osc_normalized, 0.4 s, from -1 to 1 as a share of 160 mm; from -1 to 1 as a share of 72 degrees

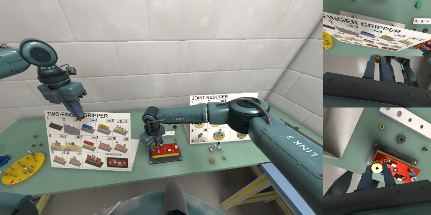R 423 75 101, 0 0 -100, 75 -66 0, 26. L 393 349 329, 0 0 -100, -1 -100 0, 12. Base. Head 5 38. Camera 115 8 597, 78 7 -62, 9 -100 0

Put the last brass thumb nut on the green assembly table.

[0.001, -0.001, 0.017, 0.000, 0.000, 0.022, 1.00, 0.000, 0.000, 0.000, 0.000, 0.000, 0.000, 1.00, 0.000, 0.000, 0.000, 0.000, 0.000]
